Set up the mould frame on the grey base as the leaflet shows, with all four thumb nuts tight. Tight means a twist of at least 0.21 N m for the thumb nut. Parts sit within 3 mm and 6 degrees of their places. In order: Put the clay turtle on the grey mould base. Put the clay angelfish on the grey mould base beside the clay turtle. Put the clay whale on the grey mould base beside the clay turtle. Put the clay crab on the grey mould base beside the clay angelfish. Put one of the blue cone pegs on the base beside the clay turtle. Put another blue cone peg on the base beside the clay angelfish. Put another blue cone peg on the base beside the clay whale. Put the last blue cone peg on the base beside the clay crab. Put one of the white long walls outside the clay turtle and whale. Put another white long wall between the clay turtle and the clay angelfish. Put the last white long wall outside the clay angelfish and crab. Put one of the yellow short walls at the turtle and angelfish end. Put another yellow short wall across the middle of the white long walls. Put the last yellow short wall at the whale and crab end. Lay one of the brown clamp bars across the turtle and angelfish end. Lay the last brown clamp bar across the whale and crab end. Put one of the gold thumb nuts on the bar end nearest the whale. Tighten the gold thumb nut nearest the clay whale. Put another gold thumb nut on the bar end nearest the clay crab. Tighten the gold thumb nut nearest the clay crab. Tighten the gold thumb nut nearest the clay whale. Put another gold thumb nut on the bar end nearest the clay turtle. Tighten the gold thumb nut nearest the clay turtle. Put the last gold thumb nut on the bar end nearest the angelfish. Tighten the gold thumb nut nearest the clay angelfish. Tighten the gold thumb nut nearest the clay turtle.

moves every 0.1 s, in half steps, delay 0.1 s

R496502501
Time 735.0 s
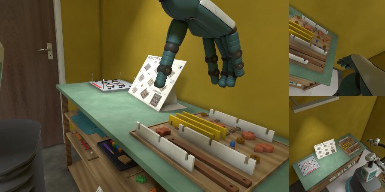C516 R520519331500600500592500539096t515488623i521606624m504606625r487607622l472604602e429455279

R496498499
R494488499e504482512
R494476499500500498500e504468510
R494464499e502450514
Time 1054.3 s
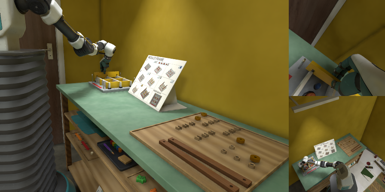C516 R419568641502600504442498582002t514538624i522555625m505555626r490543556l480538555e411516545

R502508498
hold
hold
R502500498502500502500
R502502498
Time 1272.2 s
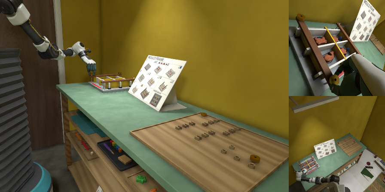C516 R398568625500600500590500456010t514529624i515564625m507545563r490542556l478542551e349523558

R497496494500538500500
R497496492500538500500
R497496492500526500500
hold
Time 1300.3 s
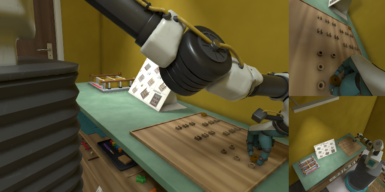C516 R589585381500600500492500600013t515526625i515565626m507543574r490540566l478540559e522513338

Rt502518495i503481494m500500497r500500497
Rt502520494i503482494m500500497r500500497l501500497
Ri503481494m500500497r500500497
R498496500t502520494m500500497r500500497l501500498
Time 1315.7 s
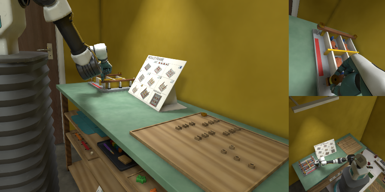C516 R431567577499600500527500596010t514529624i515564625m506544565r490541558l478541553e428538476

R498502498500622498500
R498502498498620498500m500501498r500501499l500501499
R498502498498620498500
R498502498498622498500
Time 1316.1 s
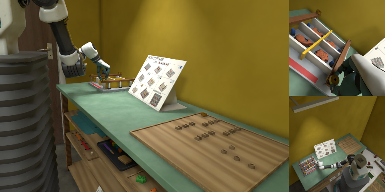C516 R431567577498600501593501536011t514528624i515564625m506545562r490542556l478542551e411534488

R496502499498620498500r499502499
R496500499496610499500
R496500499496592499500
R498502498498580500500
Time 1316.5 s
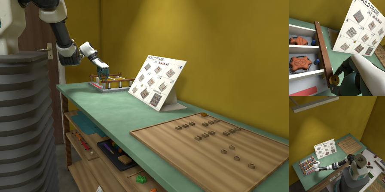C516 R431567577500600501593500464011t514528624i515564625m506545562r490543556l478542551e404519505

R498502498500564500500
R498500498498536500500
hold
R498502498498502500500
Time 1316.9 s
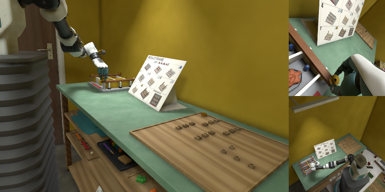C516 R431567577500600500579500439011t513528624i515564625m506545562r490543556l478542551e403508513

hold
hold
R498502498500496500500t505525491i504475490
R498500498500490500500t502511497i502489497
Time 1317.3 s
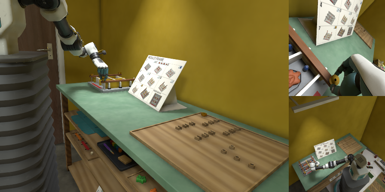C516 R431567577500600500579500439011t513528624i515564625m506545562r490543556l478542551e403508513

R498502498500478500500t500499500i500501500
R498502498500464500500t499497500i500502500
R498502498500442500500t499495500i500504500
R498500498500422500500t500494500i500505500m500499504r500498504l501498502
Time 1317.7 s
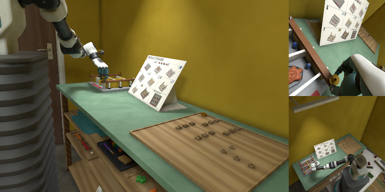C516 R431567577500600500592500460016t514525624i515568626m506545562r490543556l478542551e404517507

R500500498502406500500t501496500i501505499m500498507r500499503l500499503
R500500498502394500500t501499500i500502500m500499508r500498507l501498505
R499502496500386500500m500500506r500500504l500499504
R499500496500382500500m500500505r500500504
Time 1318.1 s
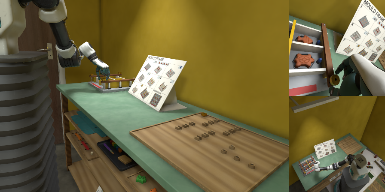C516 R431567577499600500598501519020t514522624i515572625m506543570r490541561l478540555e409533490

R500500498502382500500m500500502r500500502l500500502
R500500500502382500500m500500502r500500502
R498500500502382500500r500500502l501500502
R498500500500380500500
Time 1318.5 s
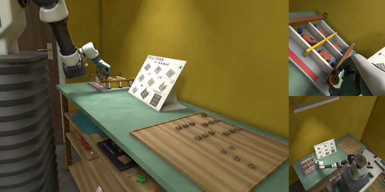C516 R431567577500600500554500584020t514522624i515572626m506543573r490541564l478540558e425539477

R498502498500382502500r500499501
R500500498500386502500l500499501
R500500498500392502500
R500500500500396502500
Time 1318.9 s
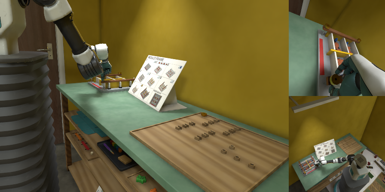C516 R431567576501600500477500597020t514522624i515572626m506543574r490540566l478539560e444532475

R498500502499400504500
R500500502498400502500
R500500500498398502500
R500500500498402502500
